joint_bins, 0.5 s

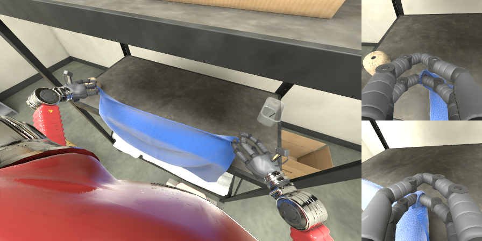R joints -21 28 -16 139 34 -32 91, 384 -87 1004, 74 63 -22, 58 -77 -25, 0, tips 18 -2 147, 18 6 149, -18 3 144, -18 -13 149. L joints -12 23 58 106 -119 61 -131, 386 676 1002, 89 19 -42, 16 -98 -11, 0, tips 18 4 146, 18 -5 148, -18 -9 144, -18 7 143. Torso joints 522. Head 25 54. Camera 84 30 1436, 53 24 -81, 42 -91 0

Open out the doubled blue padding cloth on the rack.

151 77 129 114 66 89 126 0 128 128 128 128 128 128 128 128 128 128 128 128 155 135 106 101 128 119 122 0 128 128 128 128 128 128 128 128 128 128 128 128 129 128 128
